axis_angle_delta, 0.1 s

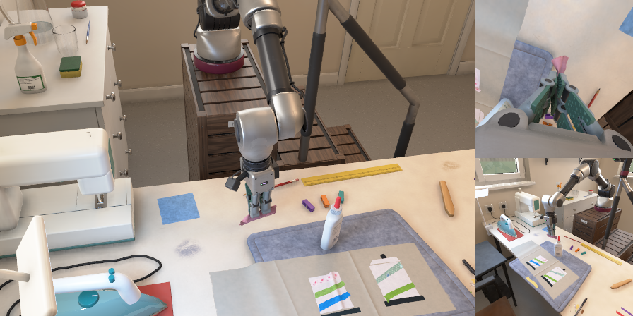R 276 624 88, -9 -1 -100, 17 -99 -1, 2. Camera 501 1416 911, -16 -76 -63, -98 19 2

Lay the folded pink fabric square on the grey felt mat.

position: -4.0 2.4 -0.6; rotation: -0.10 0.34 -0.94 5.3; gripper: 0.5
